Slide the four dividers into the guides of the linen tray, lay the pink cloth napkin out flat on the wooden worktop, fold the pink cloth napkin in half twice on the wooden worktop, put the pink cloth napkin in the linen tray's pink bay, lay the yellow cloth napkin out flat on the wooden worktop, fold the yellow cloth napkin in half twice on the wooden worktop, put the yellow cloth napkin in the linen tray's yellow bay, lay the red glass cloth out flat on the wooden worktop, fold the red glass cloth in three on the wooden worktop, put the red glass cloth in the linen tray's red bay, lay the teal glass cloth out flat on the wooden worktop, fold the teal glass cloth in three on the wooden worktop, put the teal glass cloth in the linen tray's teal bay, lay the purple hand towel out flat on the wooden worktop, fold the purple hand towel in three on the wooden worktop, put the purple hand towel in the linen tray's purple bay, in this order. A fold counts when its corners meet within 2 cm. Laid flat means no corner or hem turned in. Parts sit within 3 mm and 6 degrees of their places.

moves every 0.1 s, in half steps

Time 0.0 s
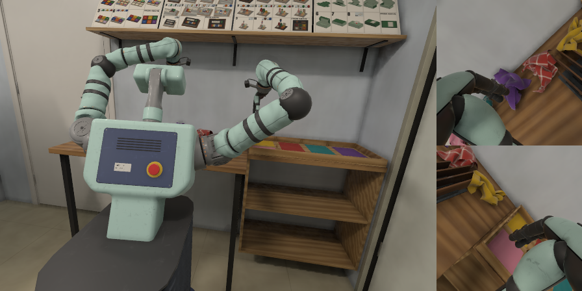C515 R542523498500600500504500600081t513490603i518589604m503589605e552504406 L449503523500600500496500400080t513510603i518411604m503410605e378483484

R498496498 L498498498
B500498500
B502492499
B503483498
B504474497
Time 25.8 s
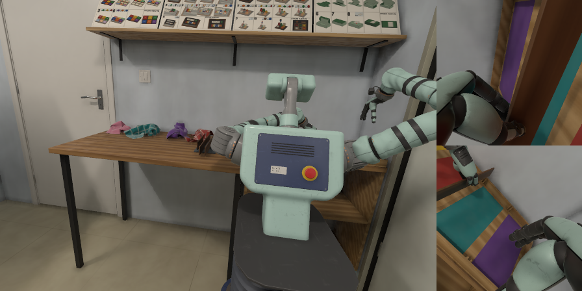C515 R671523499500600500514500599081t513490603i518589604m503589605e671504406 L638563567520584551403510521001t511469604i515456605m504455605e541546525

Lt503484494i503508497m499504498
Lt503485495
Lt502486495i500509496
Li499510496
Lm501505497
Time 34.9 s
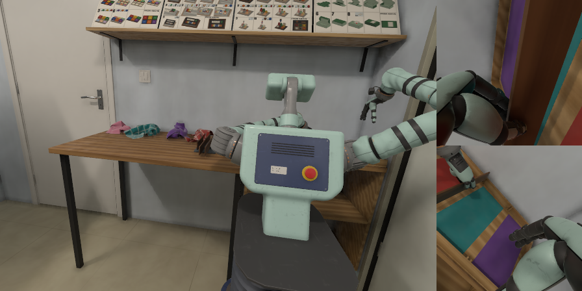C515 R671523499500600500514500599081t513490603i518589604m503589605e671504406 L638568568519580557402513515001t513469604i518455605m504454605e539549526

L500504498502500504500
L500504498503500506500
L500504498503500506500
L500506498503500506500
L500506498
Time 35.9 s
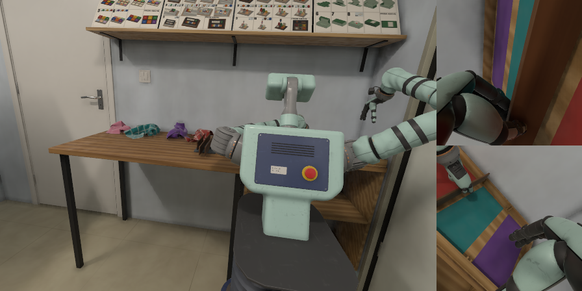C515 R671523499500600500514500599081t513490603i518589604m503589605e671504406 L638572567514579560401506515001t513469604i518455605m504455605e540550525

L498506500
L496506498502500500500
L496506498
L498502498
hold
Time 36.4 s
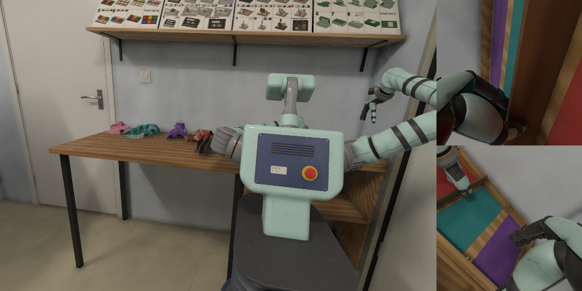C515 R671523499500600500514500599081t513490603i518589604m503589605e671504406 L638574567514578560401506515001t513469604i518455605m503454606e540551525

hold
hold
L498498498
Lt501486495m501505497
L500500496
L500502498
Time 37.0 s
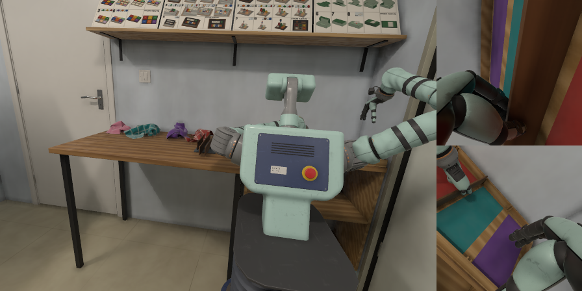C515 R671523499500600500514500599081t513490603i518589604m503589605e671504406 L638574567515578561401506515001t512469604i518455605m504454605e540551525

L498496498
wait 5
Lt502487495i499507497m500504498
Lt501494498i500503499m500502499
Lt500501500i500499500m500499500
Lt500501500
Lt500502500i500498500m500498500
Lt500502500i500498500m500498500
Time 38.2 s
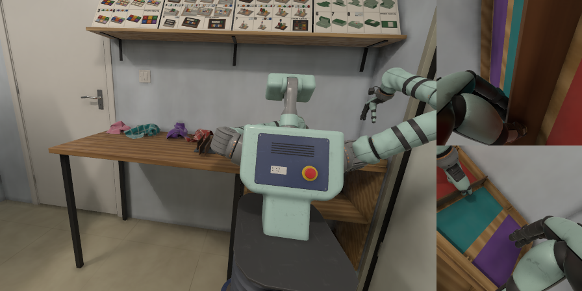C515 R671523499500600500514500599081t513490603i518589604m503589605e671504406 L638574567514578560401506515005t512471604i518453606m504453605e540551525

Lt500504500i500496500m500496500
Lt500505500i500494500m500494500
Lt500503500
hold
hold
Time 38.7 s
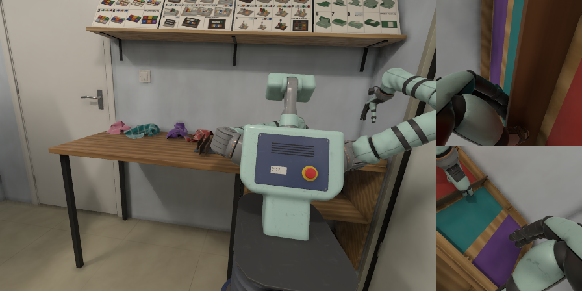C515 R671523499500600500514500599081t513490603i518589604m503589605e671504406 L638574567515578560401506515016t512475604i518447605m504446605e540551525

L498486498i500498500
L496470497
L495458495i500499500
L495456495
L497460494
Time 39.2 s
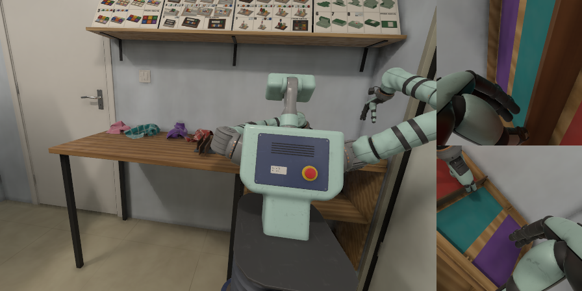C515 R671523499500600500514500599081t513490603i518589604m503589605e671504406 L638567567515578561401506516017t512475604i518446605m504446605e541547525

L498470496
L498482496
hold
L496496498
hold
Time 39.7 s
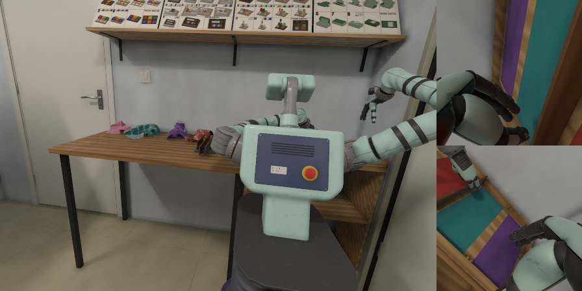C515 R671523499500600500514500599081t513490603i518589604m503589605e671504406 L638563567514578560401506515017t512475604i518446605m504446605e541545525

hold
L481492492498500500500
L458488489496498502500
L438482487495498505500
L424480489491498505500i500501500
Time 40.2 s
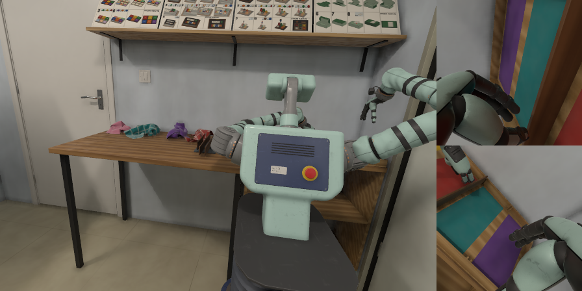C515 R671523499500600500514500599081t513490603i518589604m503589605e671504406 L630561565513580559401505514017t512475604i518446605m504446605e534545528

L416478488489498505500
L410478487489498507500
L406478485489498507500
L404478485489498507500
L402482488493498505500
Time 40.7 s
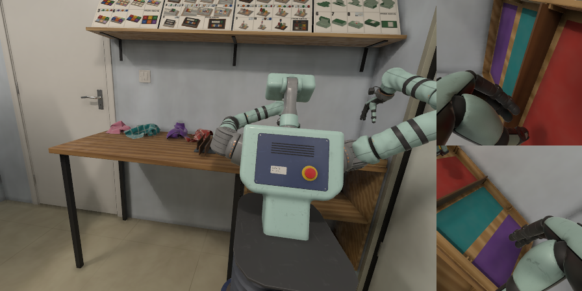C515 R671523499500600500514500599081t513490603i518589604m503589605e671505406 L606556562507585551401501512016t512475604i518446605m504446605e513543533

L400490490
L398494492
L398496492
L396496492
L396498492
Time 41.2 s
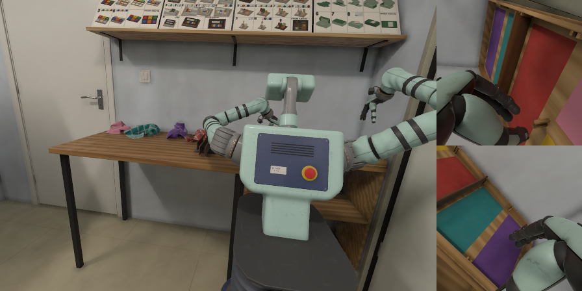C515 R671523499500600500514500599081t513490603i518589604m503589605e671505406 L579555559507586551401501512016t512475604i518446605m504446605e487545531

L398498492
L401498494
L399498494
L396498492
L398498490
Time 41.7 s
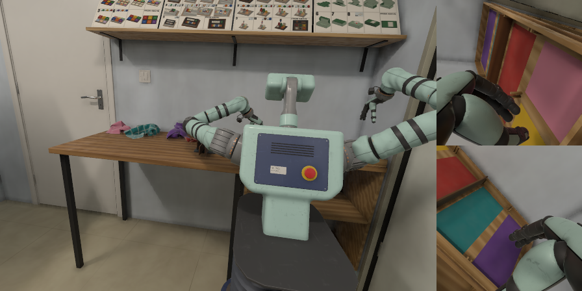C515 R671523499500600500514500599081t513490603i518589604m503589605e671505406 L551556558507586551401501512016t512475604i518446605m504446605e462546519

L400498490
L400500490
L400502492
L400502492
L398500492e449462413
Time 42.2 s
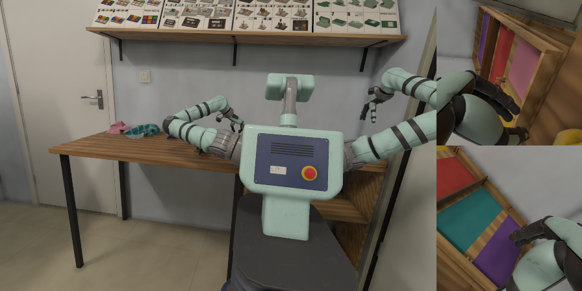C515 R671523499500600500514500599081t513490603i518589604m503589605e671505406 L524556556507586550401501512016t512475604i518446605m504446605e443542499

L398500492e461446410
L402500492
L415508494
L427510495
L439516495
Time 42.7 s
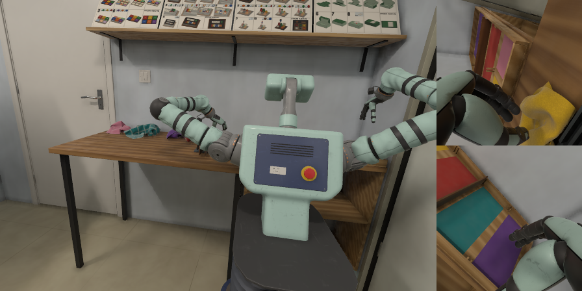C515 R671522499500600500514500599081t513490603i518589604m503589605e671505406 L500559555507586550401501512016t512475604i518447605m504446605e439519474

L449520496
L459522497
L468520500
L482512498
L494502497
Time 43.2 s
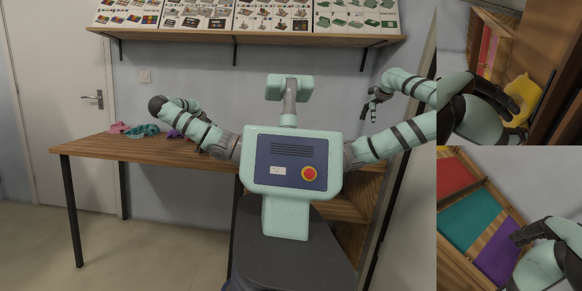C515 R671523499500600500514500599081t513490603i518589604m503589605e671505406 L490564555507586550401501512016t512475604i518447605m504446605e438519470

hold
hold
hold
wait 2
L502498498
hold
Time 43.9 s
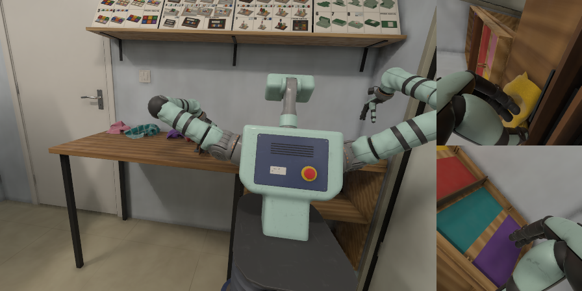C515 R671523499500600500514500599081t513490603i518589604m503589605e671505406 L490564555506586550401500512016t512475604i518447605m504446605e438519471

hold
L500496498
L500498498
L498504496
L497508494
L500508496
L500508496
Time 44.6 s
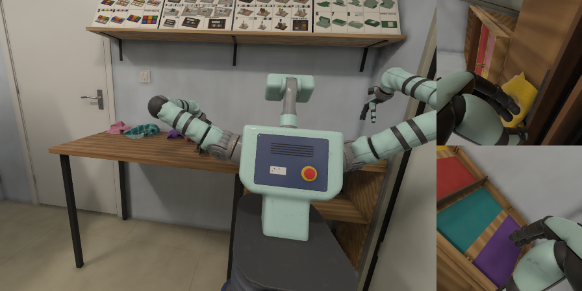C515 R671523499500600500514500599081t513490603i518589604m503589605e671505406 L490566554506586550401500512016t512475604i518447605m504446605e438519470

L500508496
L500508496
L500508496
L500508496
L500508496
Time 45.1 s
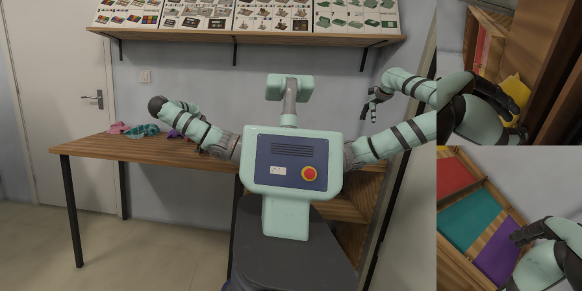C515 R671523499500600500514500599081t513490603i518589604m503589605e671505406 L490569554506586550401500512016t512475604i518447605m504446605e438519470

L498508498
L498508498
L500508496
L500508496
L500508498
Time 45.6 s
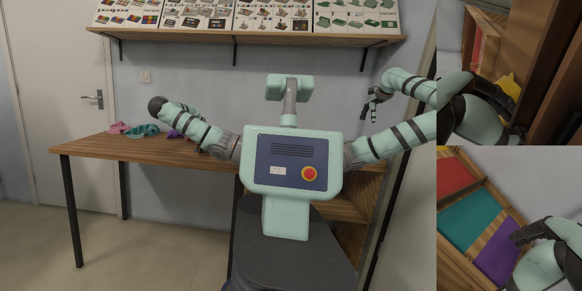C515 R671523499500600500514500599081t513490603i518589604m503589605e671505406 L490572554506586550401500512016t512475604i518447605m504446605e438519471

L500504498
hold
hold
Lt501497500i500504500m499504500
Lt501495500i500505500m499505500
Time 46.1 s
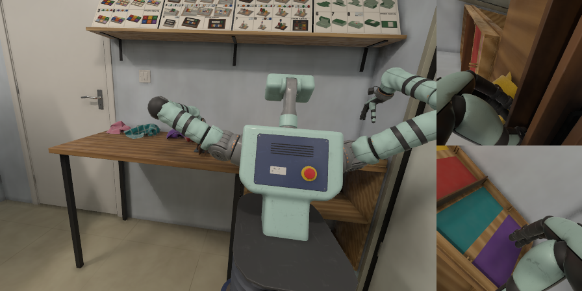C515 R671523499500600500514500599081t513490603i518589604m503589605e671505406 L490573554506586550401500512015t512475604i518447606m504447606e438520471

Li500506500m500506500
Lt500496500i500506500m500506500
Lt500496500i500506500m500506500
Lt500496500i500506499m500506499
Lt500497499i500503499m500501499
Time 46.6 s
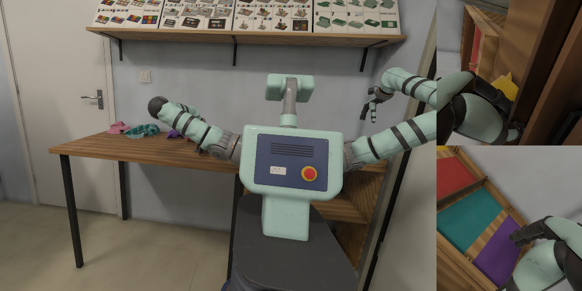C515 R671523499500600500514500599081t513490603i518589604m503589605e671505406 L490573554506586550401500512003t513471605i518455606m503455606e438520471

Lt501491496i499505497m500501498
Lt501485494i499508496m500503498
hold
Li500509497
Lm501505498
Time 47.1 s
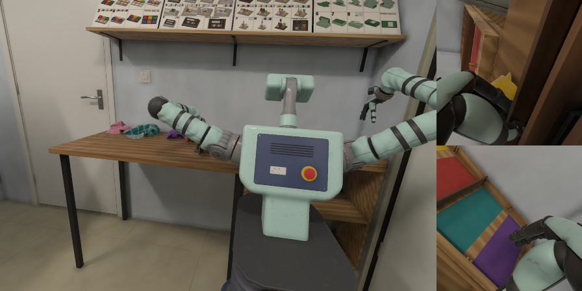C515 R671523499500600500514500599081t513490603i518589604m503589605e671505406 L490573554506586550401500512001t513469604i518455606m503454605e438520471

hold
hold
L500488498
L500478498
L500470498
R498496498e513504508 L502466498
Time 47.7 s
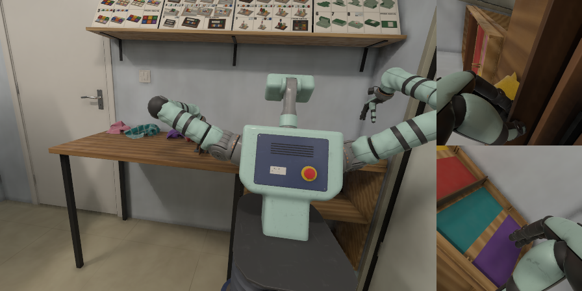C515 R671523499500600500514500599081t513490603i518589604m503589605e671505406 L490570554506586550401500512001t513469604i519455606m504455605e438519470

R492494501502496500500e522508513 L506460497
R486494504504492498500e522512515 L514458496
R479494509504488498500e527516523 L526458497
R471490514506486497500e532520532 L536462498
R467488514505484495500e535522538 L553472504
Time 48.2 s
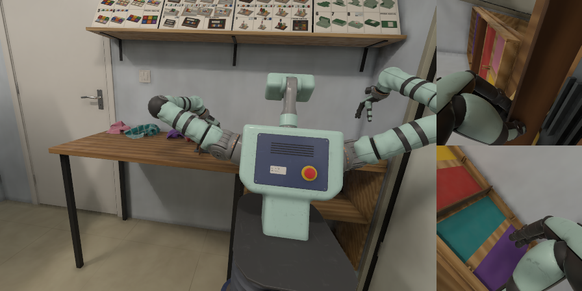C515 R666521501502600503505497600081t513490603i518589604m503589605e678509411 L495559554506586550401500512001t513469604i519455606m504455606e438519472

R463488514507480495500e535522542 L568484510
R462488517508480497500e529516541 L578490515e500574583
R460486517508480497500 L582494514t502488496i498509496
R459486515508480497500 L584496514500502498500
R461486515508480497500 L586496514
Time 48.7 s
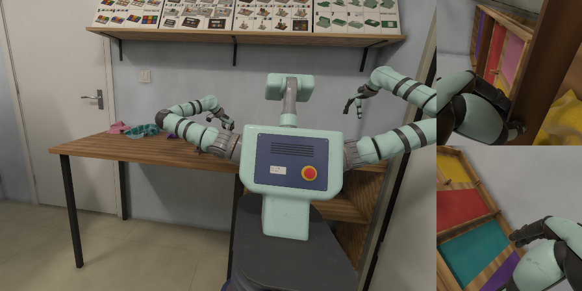C515 R655518507505599510486491599081t513490603i518589604m503589605e684512420 L516558558506587549401500512001t513469604i518456605m504455605e440536493

R464486516507480495500 L588496514
R464488518507480495500 L588496514
R462488519508480497500 L587496516
R462486517508480497500 L587494516502502498500
R462486517508478497500 L587496516
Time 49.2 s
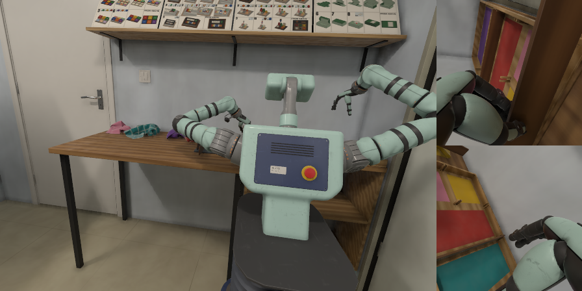C515 R645515513507598517468486594081t513490603i518589604m503589605e687512431 L541557563507587549401500513001t513469604i517456605m504455605e456543514

R460486517508478497500 L586498514
R460486517508480497500 L584498514
R460484517510480497500 L585498516
R460486517510480497500 L585498518
R460488517508480497500 L585496516500502498500
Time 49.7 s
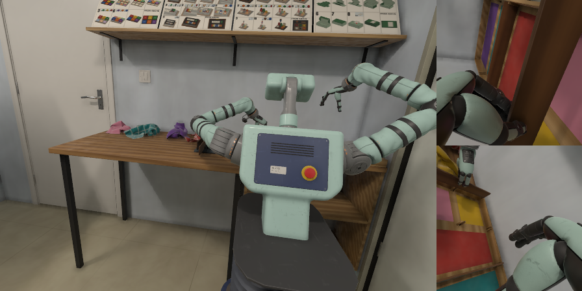C515 R634512518507596526450481584081t513490603i518589604m503590605e681504433 L565557568507587549401501513001t513469604i517456605m504455605e476544527

R462486517508480497500 L585496516
R464486516510478497500 L585496516
R465488514510480497500e491490523 L576498515
R471488514508482497500e495494527 L566502512502502500500
R479490509504488498500e497496523 L549508508
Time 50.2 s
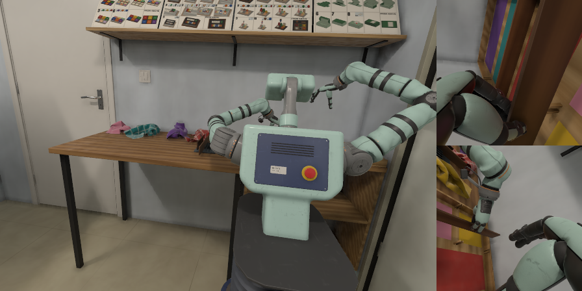C515 R624509523506594533434478572081t513490603i518589604m503590605e678500437 L588557573508587549401501515001t513469604i517456605m504455605e498543533

R488494501e498498514 L533512504502500498500
R492496499 L519516504
L512516503
L510512501
L508508499
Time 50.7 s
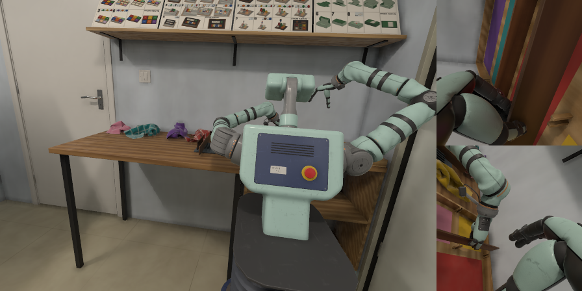C515 R623509524505594534433478571081t513490603i518589604m503590605e677500439 L594562574508587549401501515001t513469604i517456605m504455605e504545533

L504504498
hold
hold
hold
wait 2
R497494494 L496496498
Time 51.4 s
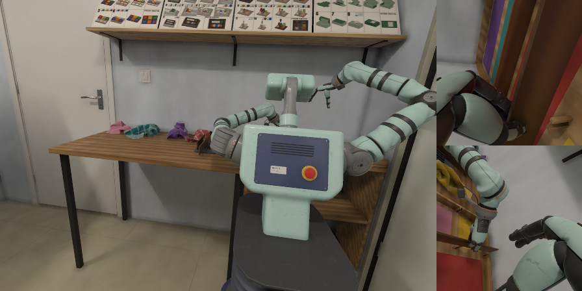C515 R623509524505594534433478571081t513490603i518589604m503590605e677500439 L595563574509586549401501515001t513469604i517456605m504455605e504546533

hold
hold
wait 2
L498498498500502498500
L498500496502502498500
L498502496502502498500
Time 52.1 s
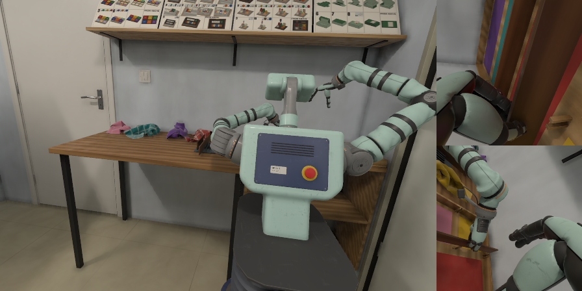C515 R623508524505594534433478571081t513490603i518589604m503590605e677500439 L595563574510586550401502516001t513469604i517456605m504455605e503547533

L498502498502504496500
L498500498502504496500
L498500496502504496500t501487496i500508497
L498500496
L498500498500502498500
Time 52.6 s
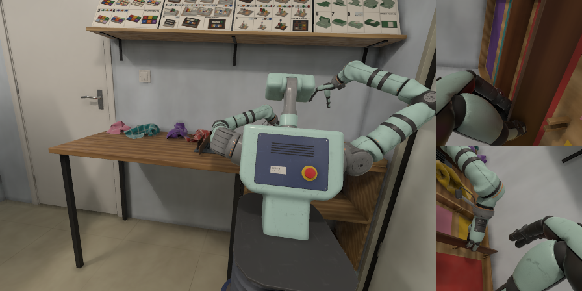C515 R623508524505594534433478571081t513490603i518589604m503590605e677500439 L595564574514585550402505519001t513469604i518455606m504455605e502549533

L498498498500502498500
hold
hold
hold
hold
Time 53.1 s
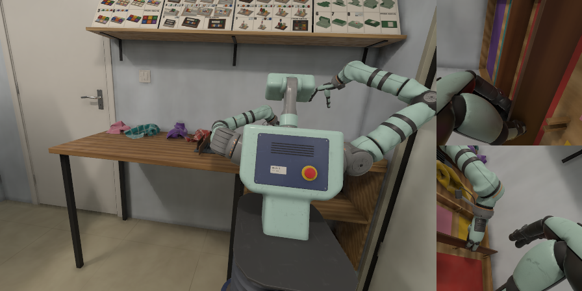C515 R623508524505594534433478571081t513490603i518589604m503590605e677500439 L595565574515585550402506520001t513469604i518455606m504455605e502550533

L500498500
hold
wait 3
L498498496
L498500496500498498500
L498502498
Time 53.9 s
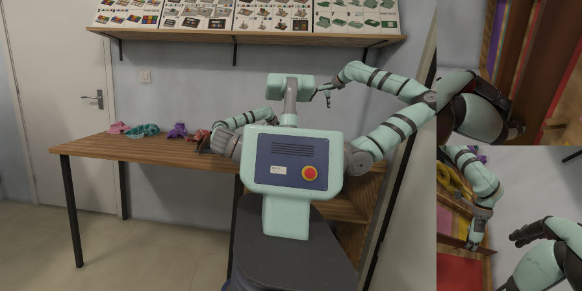C515 R623508524505594534433478571081t513490603i518589604m503590605e677500439 L595565574515585550402506519001t513469604i518455606m504455605e502550533

L498502498
L498502498
hold
hold
hold
L498498496
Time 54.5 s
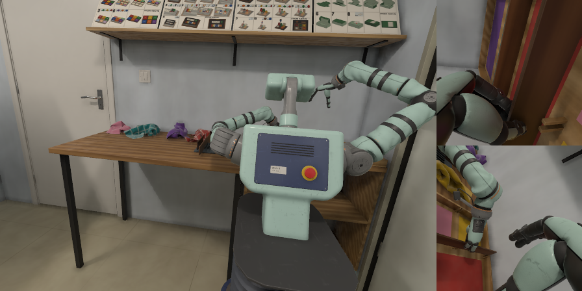C515 R623508524505594534433478571081t513490603i518589604m503590605e677500439 L595566574515585550402507519001t513469604i518455606m504455605e502551533

L498500498
L498502498
L500502498
L500502498
L498504498
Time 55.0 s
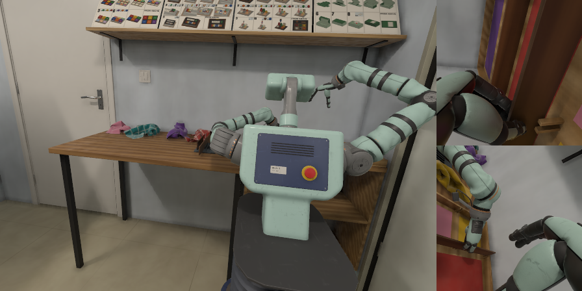C515 R623508524505594534433478571081t513490603i518589604m503590605e677500439 L595568574515585550402507519001t513469604i518455606m504455605e502552533

L498506498
L498506498
L498506496
L498506496
L498504498
